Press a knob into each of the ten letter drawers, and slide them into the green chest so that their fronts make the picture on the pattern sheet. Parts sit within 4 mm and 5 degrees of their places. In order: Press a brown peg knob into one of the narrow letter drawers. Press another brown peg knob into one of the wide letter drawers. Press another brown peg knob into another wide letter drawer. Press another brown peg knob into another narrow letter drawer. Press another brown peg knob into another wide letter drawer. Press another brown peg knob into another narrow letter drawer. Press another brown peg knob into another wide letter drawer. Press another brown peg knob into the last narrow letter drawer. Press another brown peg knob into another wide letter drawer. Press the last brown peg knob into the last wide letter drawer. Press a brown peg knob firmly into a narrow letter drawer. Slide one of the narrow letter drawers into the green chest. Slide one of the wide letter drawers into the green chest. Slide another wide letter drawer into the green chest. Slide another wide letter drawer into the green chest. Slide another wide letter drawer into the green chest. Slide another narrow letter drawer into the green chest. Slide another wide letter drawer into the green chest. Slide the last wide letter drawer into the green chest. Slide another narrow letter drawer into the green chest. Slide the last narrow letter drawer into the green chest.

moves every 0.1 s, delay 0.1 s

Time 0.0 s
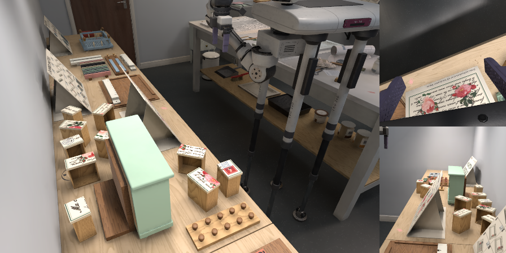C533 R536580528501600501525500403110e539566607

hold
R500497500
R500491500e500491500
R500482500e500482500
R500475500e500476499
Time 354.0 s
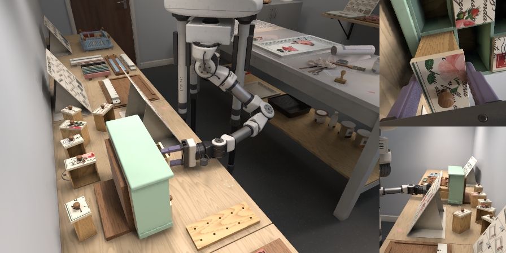C533 R475659440404501473500400496056e593659523

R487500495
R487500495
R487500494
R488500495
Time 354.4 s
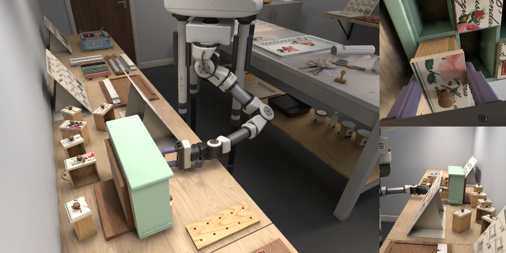C533 R470659438404501473500400496056e591659518

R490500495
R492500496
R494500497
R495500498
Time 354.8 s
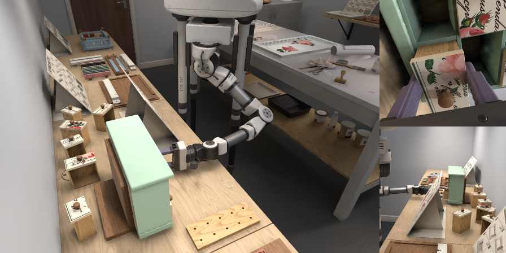C533 R466659436404501473500400496056e589659514

R496500498500499500514
R498500498500500500508
R499500499
hold
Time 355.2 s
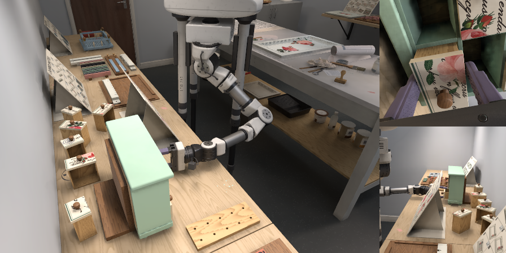C533 R464659435404501473500400496069e588659512

hold
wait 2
R502500501
R504500502
R507500503
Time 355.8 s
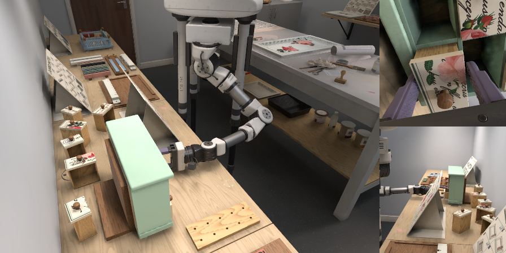C533 R464659435404501473500400496064e588659512

R509499504
R510499505
R509499505
R507499504
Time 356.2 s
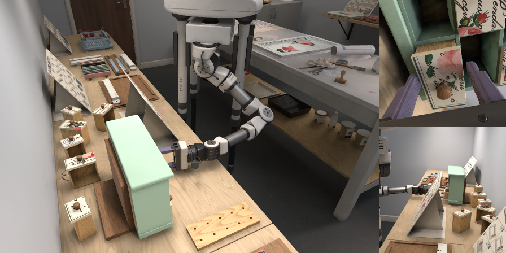C533 R468659437404501473500400496064e590659515

R505499502
hold
R501500500
hold
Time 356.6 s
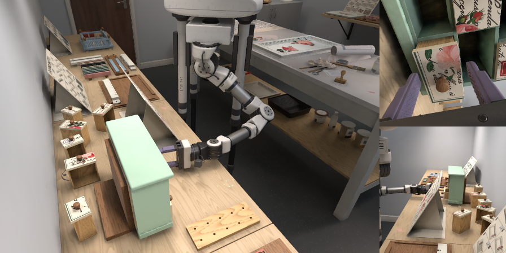C533 R470658438404501473500400496064e591658517

R500500500500500500474
hold
hold
hold
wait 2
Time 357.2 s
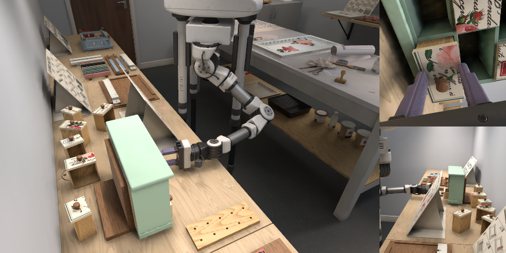C533 R470658438404501473500400496038e591658517

R499500500
R497501499
R495501498
R494500497
